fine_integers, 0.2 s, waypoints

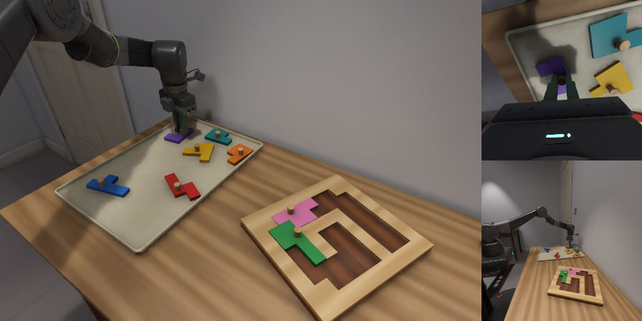R 783 136 35, 0 0 -100, -24 -97 0, 14. Base. Camera 151 -397 513, 71 37 -60, 45 -89 -2
78309,13629,3464,31169,-3874,-69,1400,0,0,0

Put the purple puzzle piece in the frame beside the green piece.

78263,13683,4984,31183,-3875,-34,29,-6,-4,-2
